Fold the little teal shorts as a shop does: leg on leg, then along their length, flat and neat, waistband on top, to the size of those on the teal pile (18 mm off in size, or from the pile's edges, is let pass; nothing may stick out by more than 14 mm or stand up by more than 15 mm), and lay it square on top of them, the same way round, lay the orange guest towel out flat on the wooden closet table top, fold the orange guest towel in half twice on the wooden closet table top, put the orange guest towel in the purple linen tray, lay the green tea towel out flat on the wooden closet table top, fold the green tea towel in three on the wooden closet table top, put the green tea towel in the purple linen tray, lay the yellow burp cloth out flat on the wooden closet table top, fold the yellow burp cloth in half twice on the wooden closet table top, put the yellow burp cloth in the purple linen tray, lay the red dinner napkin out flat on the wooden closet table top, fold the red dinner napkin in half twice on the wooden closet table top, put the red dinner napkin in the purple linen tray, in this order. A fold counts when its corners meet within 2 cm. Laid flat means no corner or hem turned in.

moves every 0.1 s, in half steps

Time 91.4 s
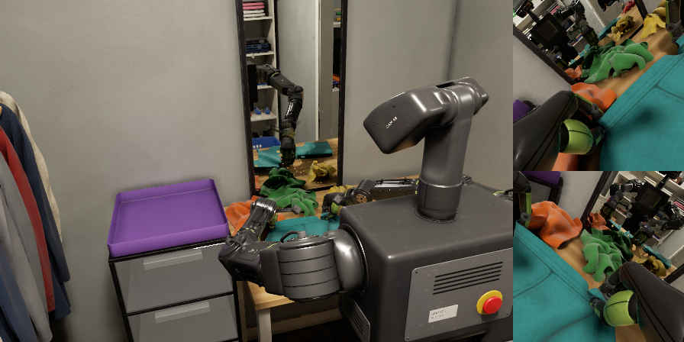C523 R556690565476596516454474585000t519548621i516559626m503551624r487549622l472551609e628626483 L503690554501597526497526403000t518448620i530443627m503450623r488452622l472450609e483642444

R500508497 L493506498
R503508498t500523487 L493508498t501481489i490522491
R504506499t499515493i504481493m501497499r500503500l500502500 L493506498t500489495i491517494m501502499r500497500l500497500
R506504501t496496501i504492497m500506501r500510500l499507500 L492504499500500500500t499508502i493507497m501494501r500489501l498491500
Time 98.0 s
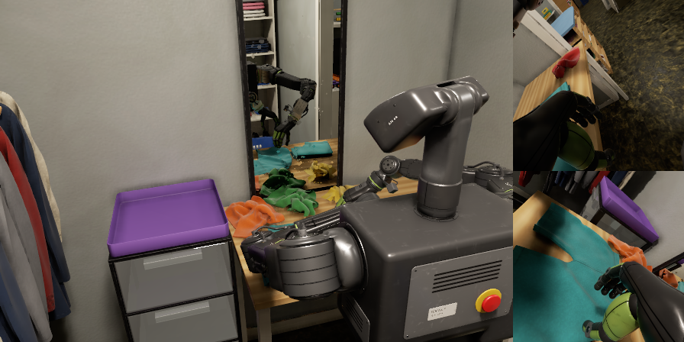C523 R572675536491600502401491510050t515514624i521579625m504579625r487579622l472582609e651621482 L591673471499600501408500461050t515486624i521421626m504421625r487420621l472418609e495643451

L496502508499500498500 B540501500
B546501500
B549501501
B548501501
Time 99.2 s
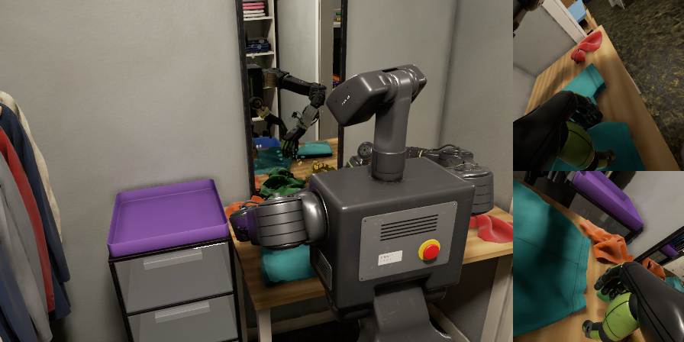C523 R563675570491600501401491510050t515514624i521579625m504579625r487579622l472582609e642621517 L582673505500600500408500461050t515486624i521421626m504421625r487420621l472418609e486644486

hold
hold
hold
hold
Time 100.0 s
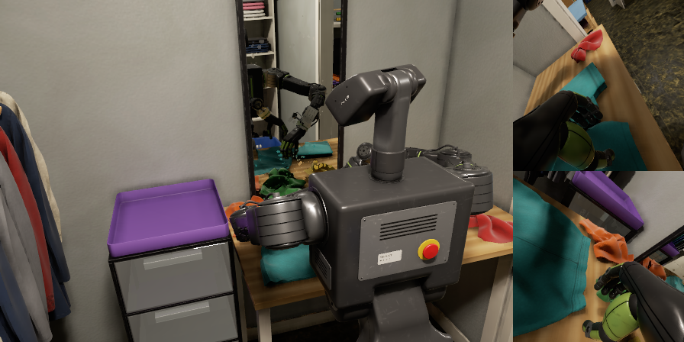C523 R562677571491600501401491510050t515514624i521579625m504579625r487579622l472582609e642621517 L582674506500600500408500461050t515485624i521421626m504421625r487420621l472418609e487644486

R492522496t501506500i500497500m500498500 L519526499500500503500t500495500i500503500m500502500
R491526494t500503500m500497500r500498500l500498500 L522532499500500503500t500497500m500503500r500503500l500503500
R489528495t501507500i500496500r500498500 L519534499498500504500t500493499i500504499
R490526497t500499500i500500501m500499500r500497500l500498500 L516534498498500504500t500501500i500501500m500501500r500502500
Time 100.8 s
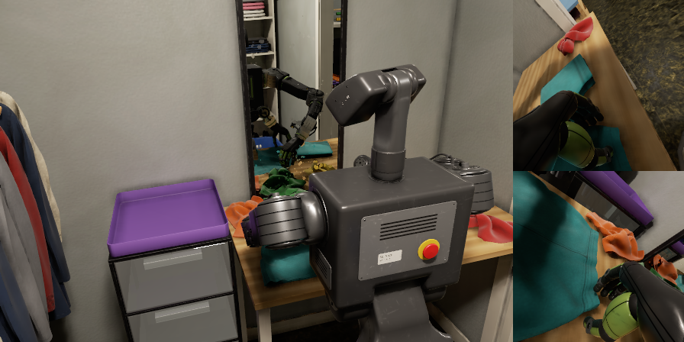C523 R560688570491600500401491509041t515519624i521575626m504575625r488576622l472578609e638627516 L588688506495600498408495461042t515481625i521425626m504424625r488424621l472421609e494649484

R499522498 L502524499
R499518498 L500522497
R499514498 L499516498
R500510497 L499510498
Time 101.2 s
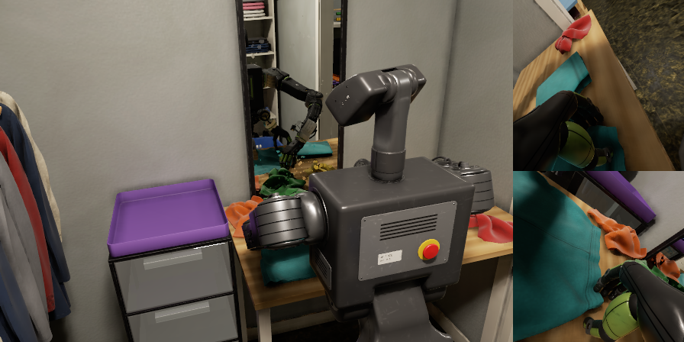C523 R560691571491600501401491509042t516518624i521575626m504575625r488576622l472578609e637630516 L589692506496600499408496461042t515482625i521426625m504425625r488425621l472421609e495651483

Rt499500500
Li500498500
hold
Lt500500499
Ri500499500m500499500r500496500l500496500 Lt500498499r500503500l500505500
Rt500504500i500497500m500498500r500493500l500493500 Lt500494499i500501500m500501500r500505500l500507500
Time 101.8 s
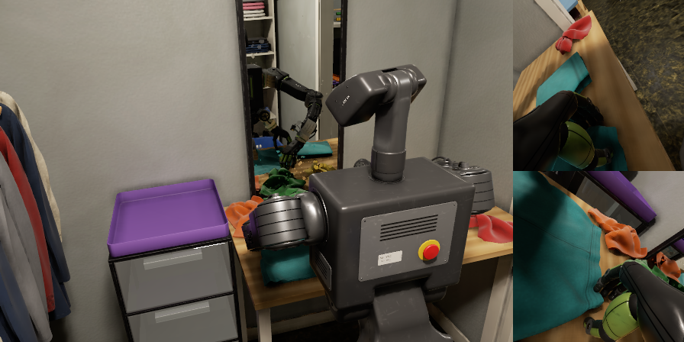C523 R560692571492600501401492509041t515519624i521575626m504575625r488575622l472577609e636630516 L589692506496600499408496461041t515482624i521426625m504425625r488425621l472423609e494651483

Rt500509499i500494499m500497499 Lt501489499i500504500m500502500
Rt500513498i500493499m500496499l500496500 Lt501484497i500507499m500504499
R498508497t499503500i500499500m500498500r500501500l500501500 Lt501483496i500509499m500505499r500502500
Rt500503500i500498500m500499500r500497500l500497500 L493508498t501480494i500513498m500507499r500503500l501502500
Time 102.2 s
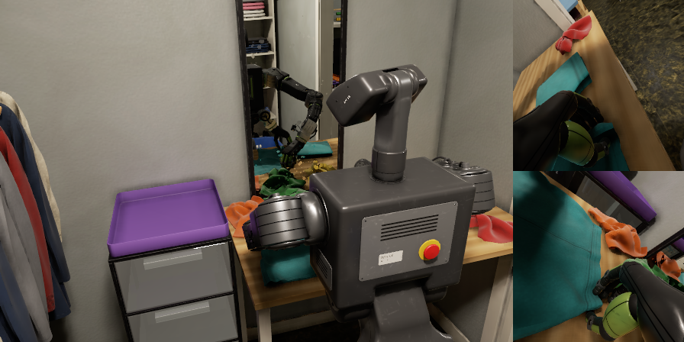C523 R561692571492600501401492509029t516526623i521569625m504571625r488569622l472571609e636630516 L590692506496600499408496461022t516467622i521430624m504429624r488430621l472428609e495651483

Rt500508499i500494499m500496500r500496500l500496500 L493506498t501489497i500510499r500504500l501503500
R496506495t501517496i500489498m500494499 Lt501489497i500510498m500506499r500505500l500505500
Rt502528491i499485496m500491498r500497500l500497500 Lt500496499i500505499m500505500r500505500l500505500
Rt501516495i499491498r500496500l500496500 Lt500501501i500502500m500503500r500504500l500505500
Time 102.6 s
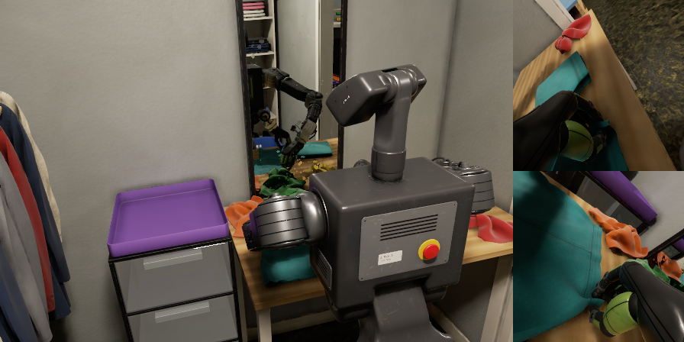C523 R560692571491600501401491509007t516540620i521560623m504565624r488565622l472567609e636630516 L589692507496600498408496461004t517457619i521440623m504435623r488435621l472433609e495651483

Rt500502500i500496500m500496500r500495500l500495500 L496502495t499504502i500500501m500502501r500504500l500504500
Rt500496503i500499501m500499501r500495500l500495500 Lt499506503i500499501m500501501
Rt500495503r500496500l500496500 Lt499507503i500498501l500502500
Rt499495502r500497500l500497500 Lt499506502r500502500
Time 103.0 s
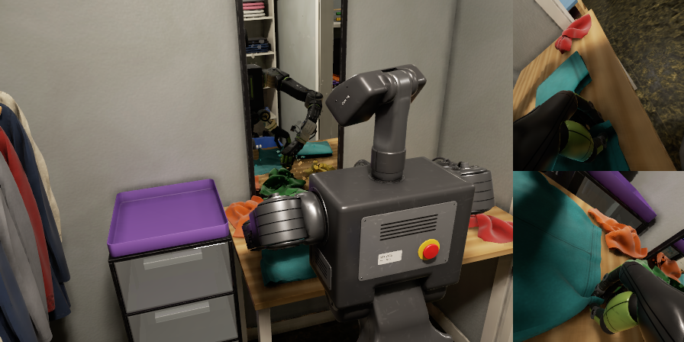C523 R560692571491600501401491509006t516539622i520558624m504562624r488560622l472562609e636630516 L589692506496600498408496461009t516461622i521440624m504436624r488439621l472437609e495651483

Rt499495502i500502501m500501501r499500500l500500501 Lt499505502i500497501r500500501l500500501
Rt499494502i501504501m500502501r500501500 Lt499505502i500498501m500502501r500498500l500498500
Rt500498501i501502500m500501500r500499500l500499500 Lt500498500i500499500m500500501r500501500l500501500
R502504496t500503500i500499500m500499500 Lt501490497i500504499m500502499
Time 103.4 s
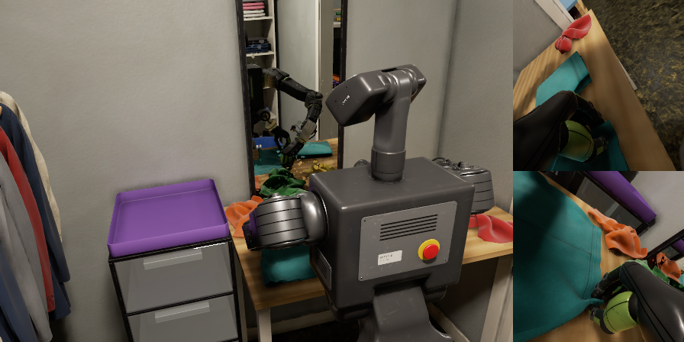C523 R560692570491600501401491509009t516537623i521560624m504563625r487558622l472561609e636630516 L589692506496600498408495461011t515464623i521439624m504437625r488439622l472437609e495651483

L495504496t502486495i500507498m500503499l500503500
Rt500504499i500497500m500498500 Lt501490496i500505499
Rt500502500r500499500l500499500 Lt501495499m500502500r500501500
Rt500503499i500497499m500498499l500498500 L498502497t501493498i500504499
Rt501508497i500494498m500497499r500499500 Lt502484493i499510497m500505498r500501500
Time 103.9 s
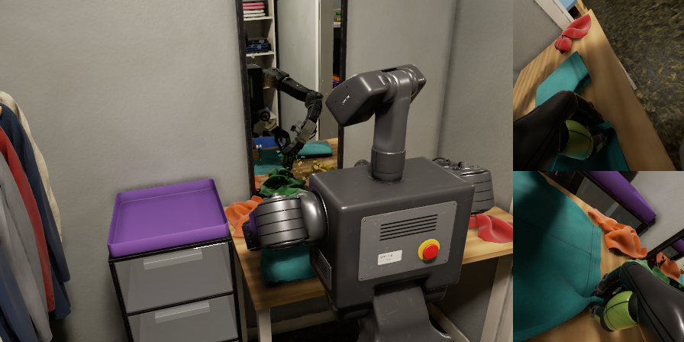C523 R560692571491600501401491509004t516541622i521558624m504561625r487557622l472559609e637630516 L589692506496600498408495461003t516458622i521441624m504438624r488441622l472440609e494651483

Rt502515494i499490497m500495499r500499500 Lt503478489i499513495m500507497r500502500l500501500
Rt503524488i499485494m501493497 L498502497t503477488i499514495m500508497
Rt503525487i499484494m501493497r500499500 Lt503477488i499515494
Rt503525487i499483494r500498500l500499500 L498502497t503476487m501508497l500501500
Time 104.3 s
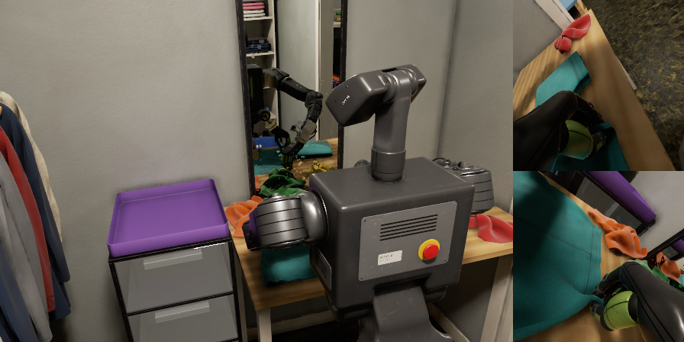C523 R560692570491600501401491509000t516543622i521558625m505557623r487555622l472558609e637630516 L589692506496600498408495461001t515456621i520441624m504440624r488442622l472441609e495651483

Rm500494498 Lr500502500
Rt503526487i499482493m500493498l500498500 Li500516494l500501500
Rt504527486r500499500l500498500
Ri500482492m500493497r500498500l500498500
Lm500508497
Rm501492497 Ll501501500
Lt504476487
L498500497t504475487
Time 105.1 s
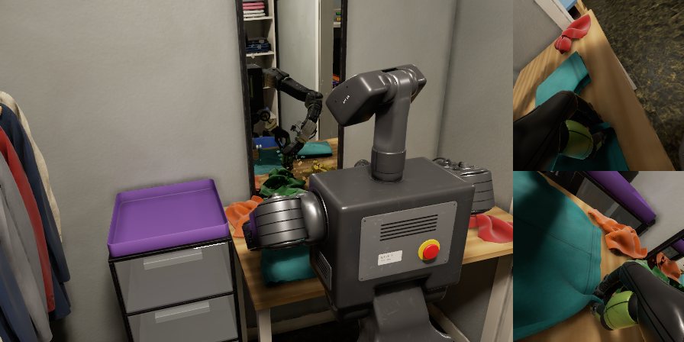C523 R560692570491600501401491509000t516543622i520558625m504557624r487552622l472555609e637630516 L589692506496600498408495461000t515456621i520441624m504440624r488444622l473442609e495651483

R500498497i500481493 L496494498m501508497r500501500
R500492497i500481492 L496486498i500517494
R498482497l500499500 L495472496m501509497r500502500l500501500
R494472495t503528485e504480505 L494462495
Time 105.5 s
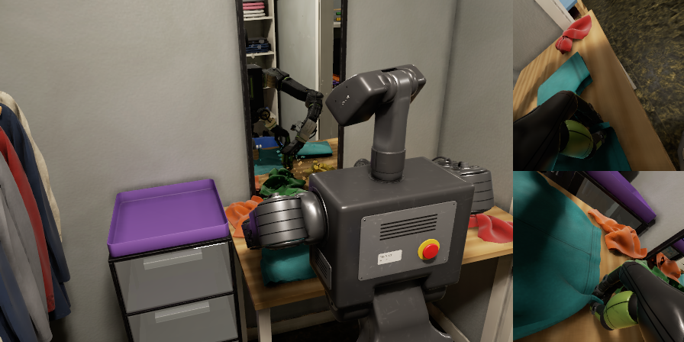C523 R560691570491600500401491509000t516543622i521557625m505556624r487552622l472555609e637629516 L588690506495600498408495461000t515456621i519441625m504441625r488444622l473443609e494650484

R495468496i499481492 L491458494t504475487i501518493
R496468498 L489460495m500509496l500501500
R495476496 L493468498
R495480496r500499500 L497476500t503474486i498519492r500501500
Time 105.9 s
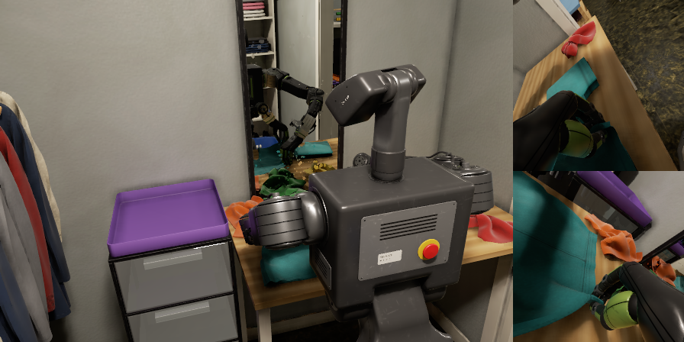C523 R559685570491600501401491509000t516543622i521557625m505556624r487552622l472554609e638626517 L587682506495600498408495461000t517456622i522441625m504441625r488445622l473444609e493646486

Rt503528485 L498486497l500501500
hold
hold
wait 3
R496496498 L497498500
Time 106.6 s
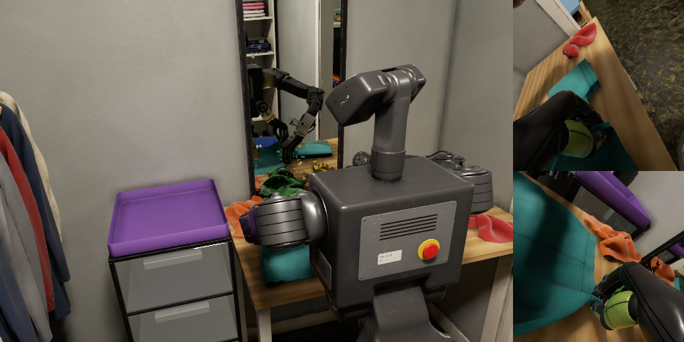C523 R559684570491600501401491509000t516543622i521557625m505556625r487551622l472554609e638625517 L587680506495600498408495461000t516455622i519441625m504441625r487446622l473445609e493646486

hold
hold
R499498498 L499498498
hold
L499496498
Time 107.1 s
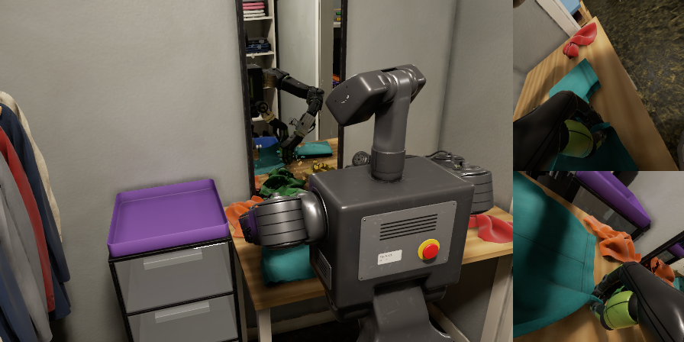C523 R559684570491600501401491509000t516543622i521557625m505556625r487551622l472554609e638625517 L586680506495600498408495461000t516455622i519441625m504441625r487446622l473445609e493646486

R495490496 L492486496
R489482495 L482472496
R480472493 L471460494
R474468492 L461452491
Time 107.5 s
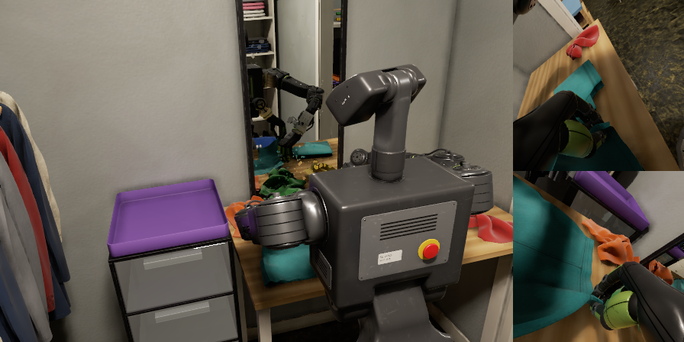C523 R556680569491600501401491509000t516543622i521557625m505556625r487551622l472554609e637624518 L582674505495600498408495461000t516455622i519441625m504441625r487446622l473445609e490644487

R470466492 L457450489
R470470492 L455454489
R469472491 L453460487
R467478489 L452466488
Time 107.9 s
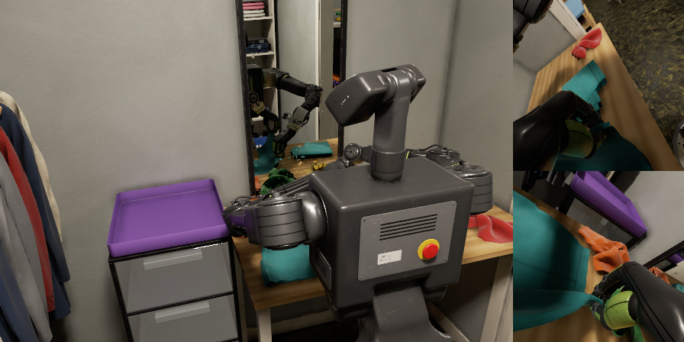C523 R550674568491600501401491509000t516543622i521557625m505556625r487551622l472554609e634621519 L572665503496600498408495461000t516455622i519441625m504441625r487446622l473445609e482640486

R466482490 L451470487e454480491
R461482491e474486509 L449472485
R460482492 L445472486
R459484491 L442474485
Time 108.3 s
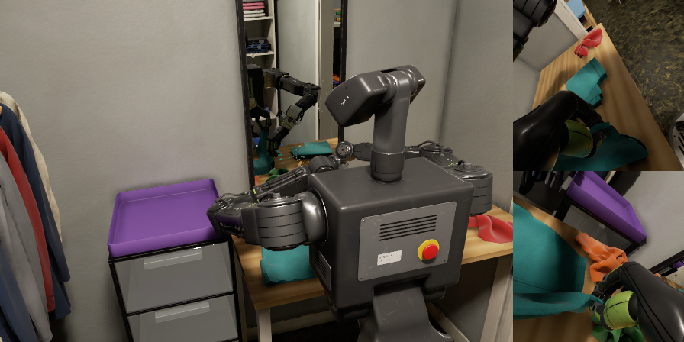C523 R541671567491600501401491509000t516543622i521557625m505556625r487551622l472554609e629619521 L561659501495600498408495461000t516455622i519441625m504441625r487446622l473445609e472636484

R459488491 L441476484
R457492489 L438480483
R460494490 L438486486
R460494490 L440492489
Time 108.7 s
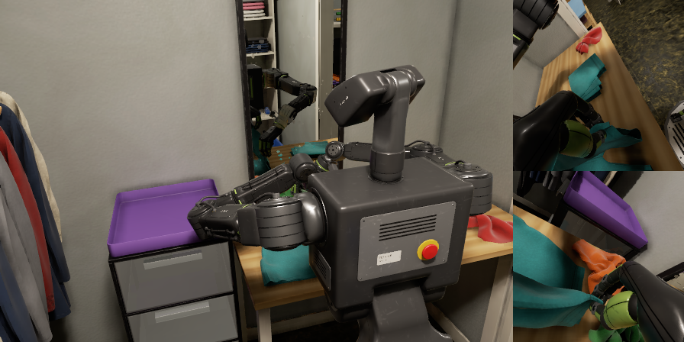C523 R533670565492600501401491509000t516543622i521557625m505556625r487551622l472554609e623618522 L548656498496600498408495461000t516455622i519441625m504441625r487446622l473445609e460634477

R460498490 L443496490
R460500490 L443502487r500501499
R463504490 L443508487
R463506490e466498500 L442512485
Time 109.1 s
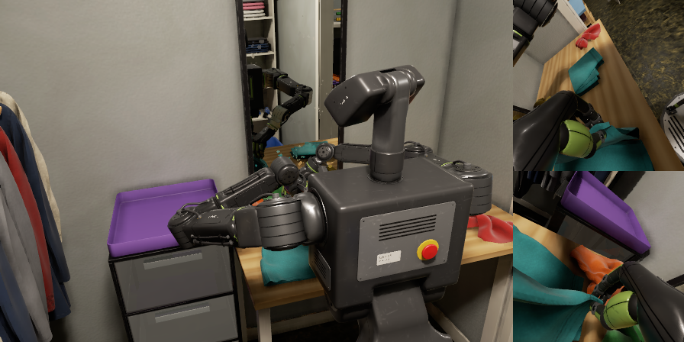C523 R524671563492600500401492509000t516543622i521557625m505556625r487551622l472554609e616618522 L535657495496600498408495461000t516455622i519441625m504441625r487446622l473445609e449633466

R466510490 L441516486
R466510490 L439520485
R467512489 L443522487
R469512491 L446524487
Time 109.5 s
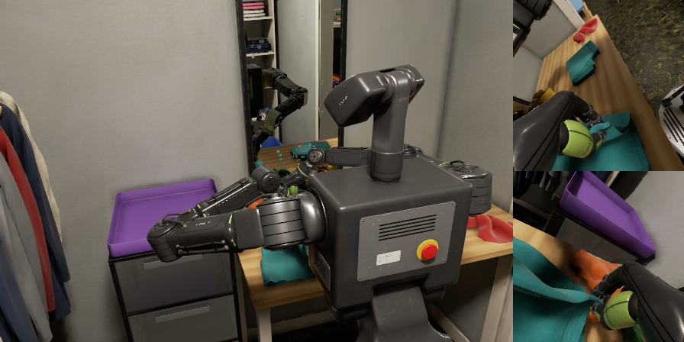C523 R516674561492600500401492509000t516543622i521557625m505556625r487551622l472554609e609619522 L523662493496600498408495461000t516455622i519441625m504441625r487446621l473445609e440632452

R474512494 L451524487
R475514493 L453526487
R475516493 L455530489
R475518493 L455536489
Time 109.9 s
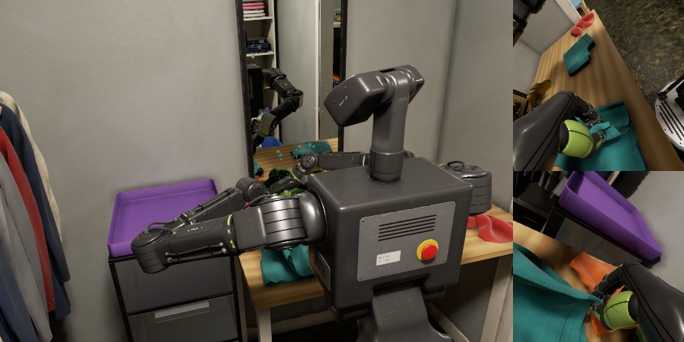C523 R510677560492600501401492509000t516543622i521557625m505556625r487551622l472554609e603621521 L512668490496600498408495461000t516455622i519441625m504441625r487446621l473445609e434630439

R475520493 L457542489
R478522494 L459544488
R481524494 L463546487
R484524495 L466548488
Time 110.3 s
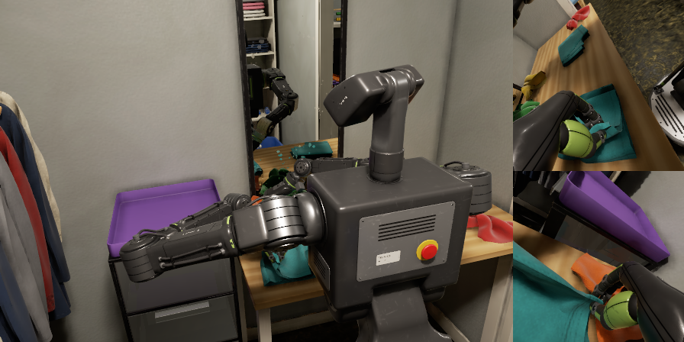C523 R505683559492600500401492509000t516543622i521557625m505556624r487551622l472554609e596624519 L503678488496600498408495461000t516455622i519441625m504441625r487446622l473445609e431627428

R488522494 L474542492
R492514496 L482528496
R498506497 L490514497
hold
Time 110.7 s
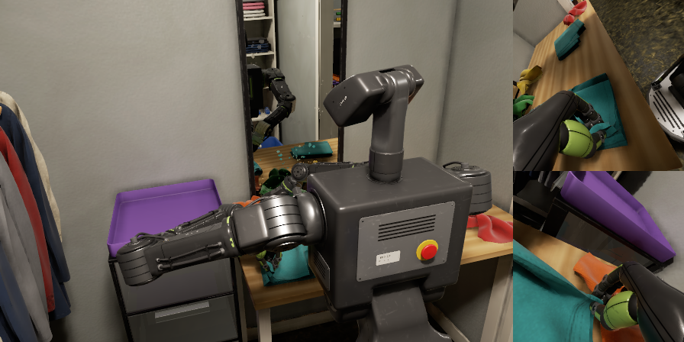C523 R503686559491600501401491509000t516543622i521558625m505556624r487551622l472554609e593627518 L499684487496600498408495461000t516455622i519441625m504441625r487446622l473445609e431627424

hold
hold
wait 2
L504498499
R506496498 L506496498
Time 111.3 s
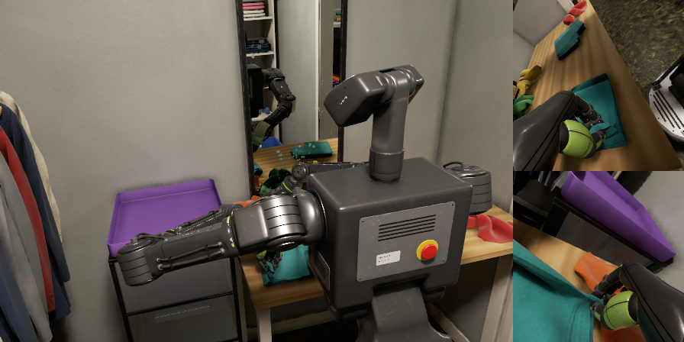C523 R503686559491600501401491509000t516543622i521558625m505556624r487551622l472554609e593627518 L499684487495600498408495461000t516455622i519441625m504441625r487446622l473445609e431627424

hold
R504498499
R502498499
L502498499
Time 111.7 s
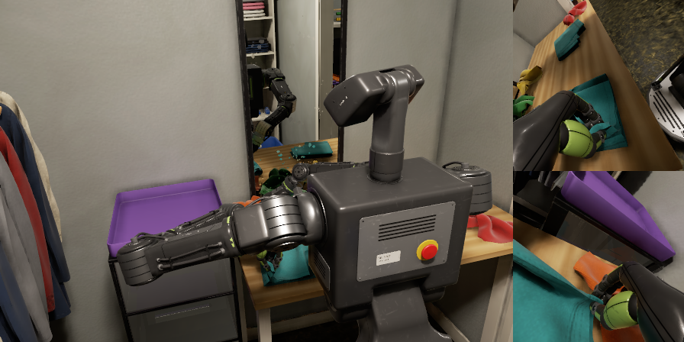C523 R504686559491600501401491509000t516543622i521558625m505556624r487551622l472554609e594627518 L500684487495600498408495461000t516455622i519441625m504441625r487446622l473445609e431627424

R502498499 L504502499500500497500
R503502498 L506506498503500490500
R503508498 L506512498507500482500
R502512499 L507516500511500475500
